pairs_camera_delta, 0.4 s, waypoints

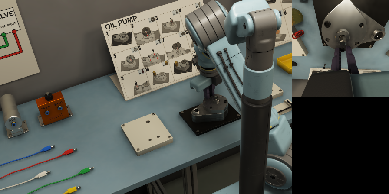R 227 -15 1442, 13 78 61, -78 47 -43, 13. Camera 972, -12 -78 -61

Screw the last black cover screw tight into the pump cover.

position x=-3 y=-25 z=-8 rotation rx=-0.9 ry=-5.4 rz=-3.6 grip=+5
